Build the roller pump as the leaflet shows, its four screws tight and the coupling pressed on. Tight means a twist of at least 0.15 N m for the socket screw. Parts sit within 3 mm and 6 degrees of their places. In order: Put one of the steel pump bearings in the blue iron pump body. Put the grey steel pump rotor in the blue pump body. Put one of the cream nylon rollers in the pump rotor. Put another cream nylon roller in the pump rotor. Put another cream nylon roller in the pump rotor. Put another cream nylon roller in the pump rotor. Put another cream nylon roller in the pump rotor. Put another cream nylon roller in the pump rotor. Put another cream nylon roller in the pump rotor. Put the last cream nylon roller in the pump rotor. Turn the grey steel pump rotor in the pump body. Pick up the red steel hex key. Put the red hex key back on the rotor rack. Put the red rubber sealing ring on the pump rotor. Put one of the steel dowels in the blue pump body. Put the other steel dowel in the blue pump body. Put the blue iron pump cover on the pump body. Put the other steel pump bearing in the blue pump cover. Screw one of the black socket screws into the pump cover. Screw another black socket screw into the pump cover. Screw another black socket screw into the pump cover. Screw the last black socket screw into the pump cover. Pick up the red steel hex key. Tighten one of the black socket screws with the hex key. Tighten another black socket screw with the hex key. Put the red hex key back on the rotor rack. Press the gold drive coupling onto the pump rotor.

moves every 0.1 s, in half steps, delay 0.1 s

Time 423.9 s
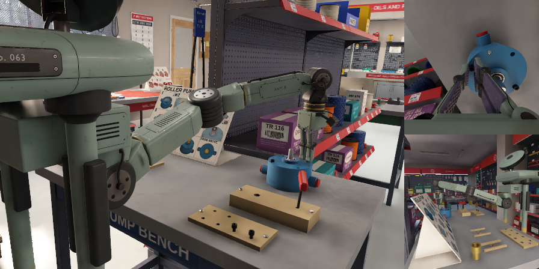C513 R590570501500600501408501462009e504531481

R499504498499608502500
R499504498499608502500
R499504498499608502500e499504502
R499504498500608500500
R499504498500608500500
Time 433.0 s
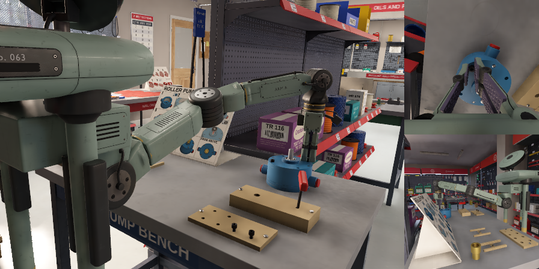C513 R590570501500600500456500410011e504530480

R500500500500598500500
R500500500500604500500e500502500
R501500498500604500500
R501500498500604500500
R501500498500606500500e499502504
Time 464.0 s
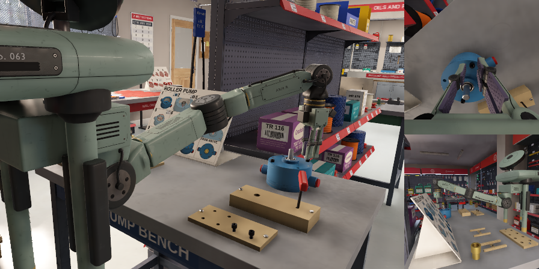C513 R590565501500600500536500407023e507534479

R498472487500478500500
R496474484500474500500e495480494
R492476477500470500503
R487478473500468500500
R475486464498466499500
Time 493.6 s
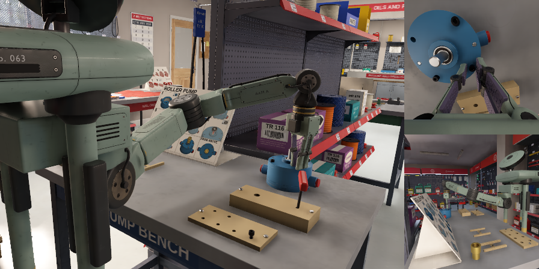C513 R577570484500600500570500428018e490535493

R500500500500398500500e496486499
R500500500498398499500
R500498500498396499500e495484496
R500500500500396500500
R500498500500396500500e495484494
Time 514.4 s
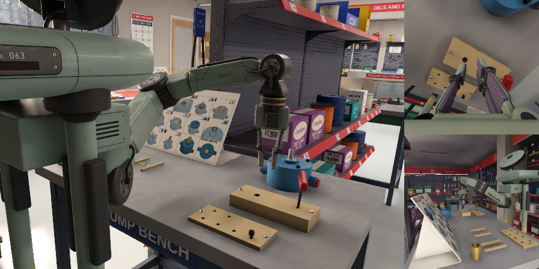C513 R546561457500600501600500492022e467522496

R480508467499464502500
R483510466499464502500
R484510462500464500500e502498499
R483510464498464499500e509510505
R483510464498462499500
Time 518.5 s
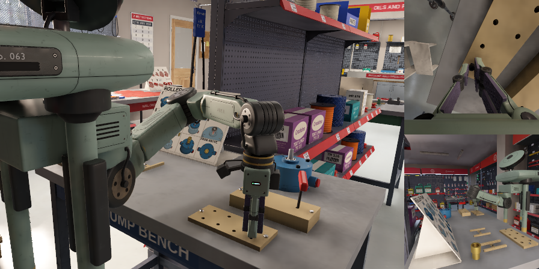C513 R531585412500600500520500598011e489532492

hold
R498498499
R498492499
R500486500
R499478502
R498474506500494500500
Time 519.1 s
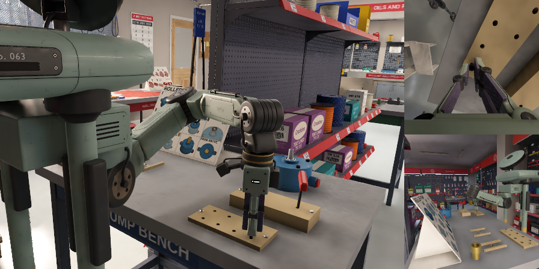C513 R531583412500600500520500598011e489531492

R499470510500488500500
R502472515500482500500
R500472521500478500500
R499472525500476500500
R500468527500472500500
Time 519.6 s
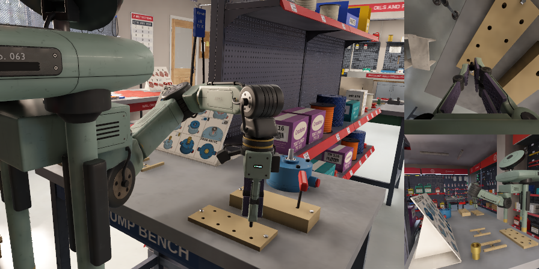C513 R530576416501600500506500600011e484527493

R503470532500468500500
R505478535500466500500
R509484540500464500500
R513486541500462500500
R513488541502462501500e468482501
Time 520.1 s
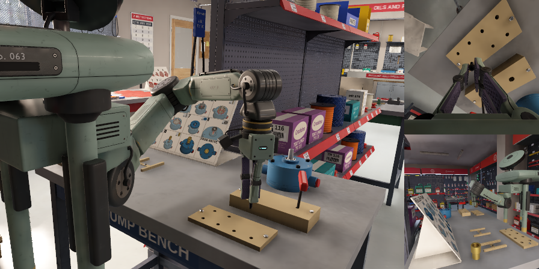C513 R532569425501600500475500597011e475524495

R513490541502462501500e479498507
R511492541500462500500e490518512
R513490541500462500500
R511490541500464500500
R511488541500462500500
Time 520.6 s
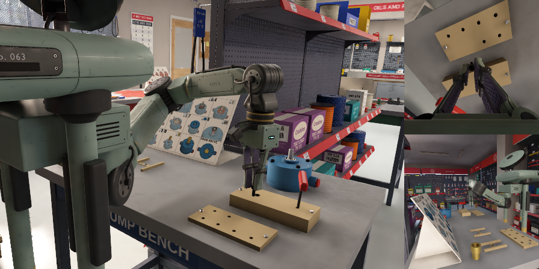C513 R535566436500600500443500582011e470524497

R511490541501462498500
R513490541502464499500
R513490541502464501500
R513492541500462500500
R512492543500462500500
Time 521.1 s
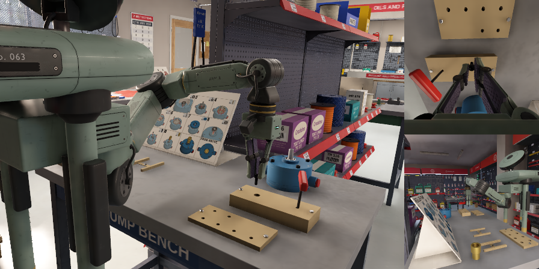C513 R538564447500600500418500558011e465521497

R512490543500462500500e498514508
R513490541500462500500
R512492543500462500500
R514492546502464499500
R517492549502464499500
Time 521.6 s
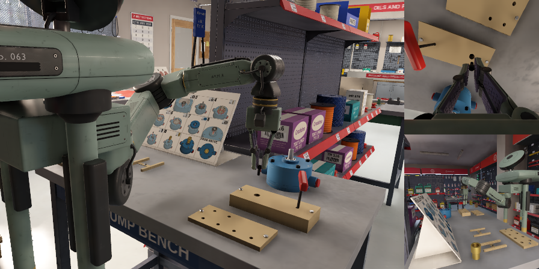C513 R542561459500600500403500526011e463522497

R520496552500462500500
R520498552500462500500
R518498551501464498500
R520498552501462498500
R522496552500462500500
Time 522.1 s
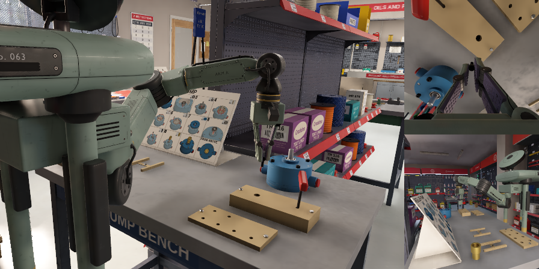C513 R547560472500600500400500491011e462521497

R523496550502462501500e518514503
R521496550502462499500
R521498550501462498500
R521496550500464500500
R521494550500464500500
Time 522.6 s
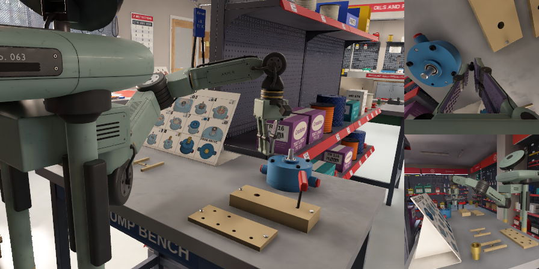C513 R552559486500600500410500457011e467522497

R520496552502462501500
R521496550502462499500
R521494548502464499500
R523494548500464500500
R527498550500462500500
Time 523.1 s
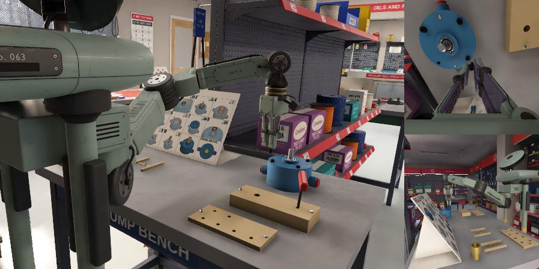C513 R558558499500600500430500429011e473522495

R533502545502464499500e535498487
R536502540502466499500
R538504534502470499500
R537506530501474498500
R535508525501476498500
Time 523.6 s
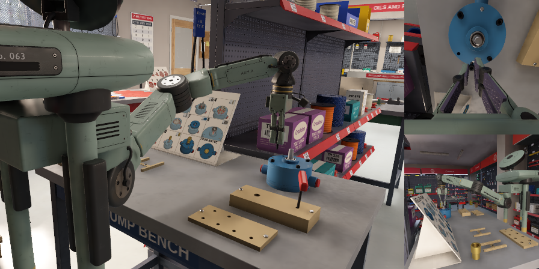C513 R567558510500600500455500411011e484524491

R528514519502482501500
R521520514502486501500
R512522508
R504522501
R500518500
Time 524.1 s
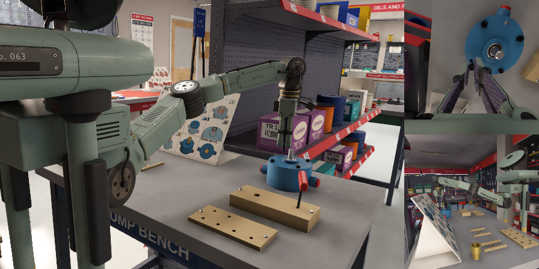C513 R573563514500600500466500406011e490527490

R500510500
hold
R500500500
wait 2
R498502501
hold
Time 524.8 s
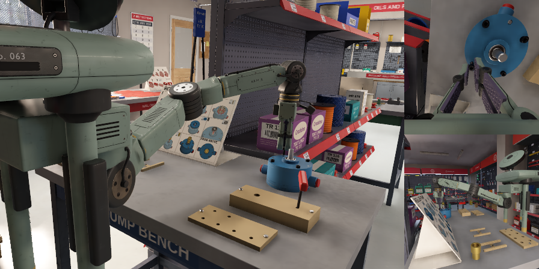C513 R573565514500600501466500406011e489528490

R498504501
R499506502e496496499
R500506500
R501504498
R498506499
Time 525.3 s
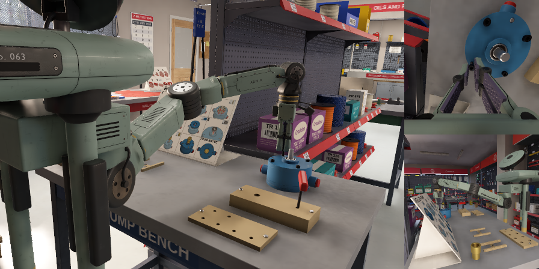C513 R572566514500600501466501406011e488527490

R498506501
R500504500
hold
hold
hold
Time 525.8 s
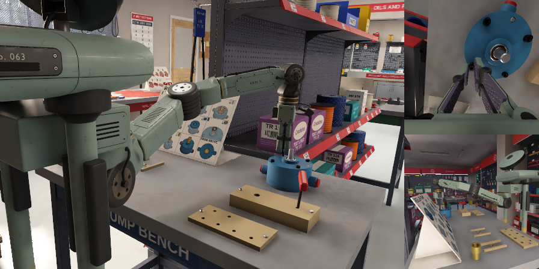C513 R572567514500600501466500406011e488528491

R500504500
R500508500
R499510502
R499508502
R500508500
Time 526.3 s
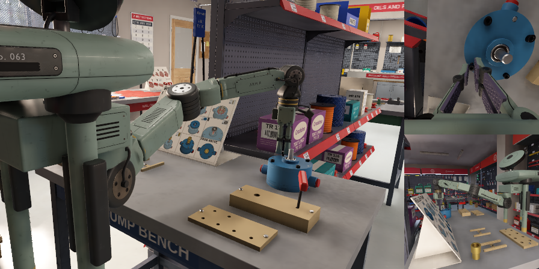C513 R572569514500600501466500406011e488529491

R500508500
hold
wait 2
R499504502
R499504502500514500500
R499506502500532500500
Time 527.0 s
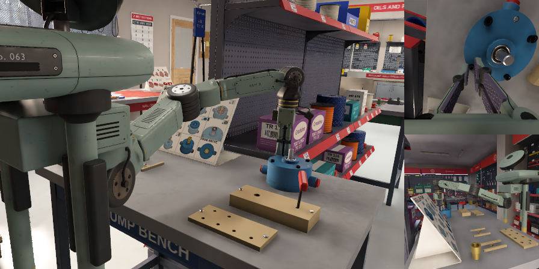C513 R572570514500600501465501406011e487529492

R499506502500552500500
R499506502500570500500e499506502
R499506502499586502500
R502506501499596502500
R502506501500604500500e503508503
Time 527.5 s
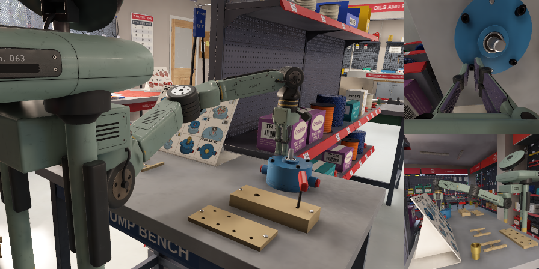C513 R573570515500600500418501442011e488531492

R502506501500606500500
R502506501502604501500
R502506501502604501500e503506503
R502506499499604502500
R502506499499604502500
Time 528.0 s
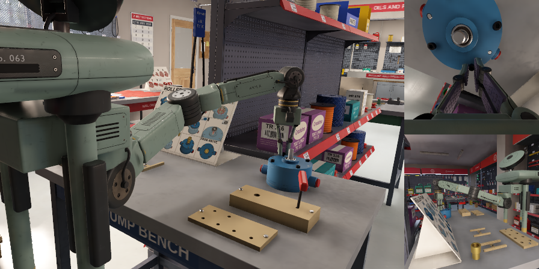C513 R573570515501600501406500534011e489533493

R501506498500604500500e499506504
R501506498500604500500
R501506498500604500500
R501506498500606500500e499506502
R499508496500606500500
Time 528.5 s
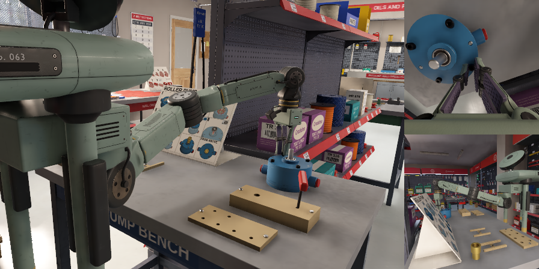C513 R573570515501600500472500596011e489534493

R499508496502606501500
R499508498501606502500e499506504
R499508498499606502500
R499508498499604502500
R497508497499606502500e499508502
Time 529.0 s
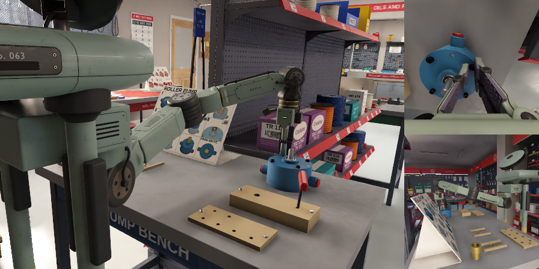C513 R574570514501600500562499578010e489536494

R497508497499606502500
R496508499499606502500
R496506499499604502500e497504503
R496506499499606502500
R496506501499606502500
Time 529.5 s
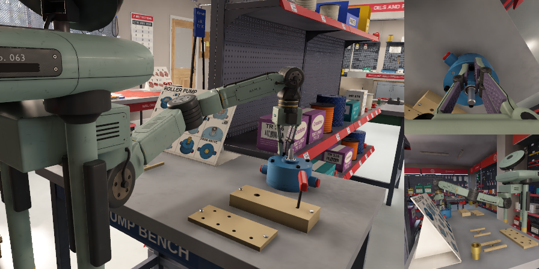C513 R573570514501600500600499494010e489537494

R498506501499606502500e499506502
R498508501499602502500
R498508501501604502500
R498508501501596502500e500504500
R498508501499582502500
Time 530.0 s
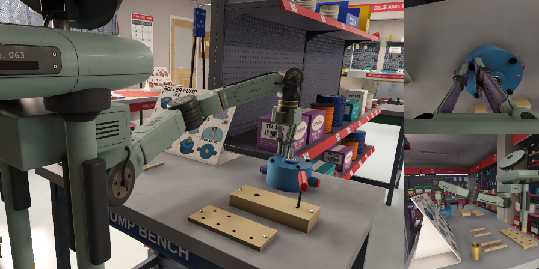C513 R573570514501600501554500416010e489538494

R498508501499552502500e503514503
hold
hold
hold
R498508501499502502508
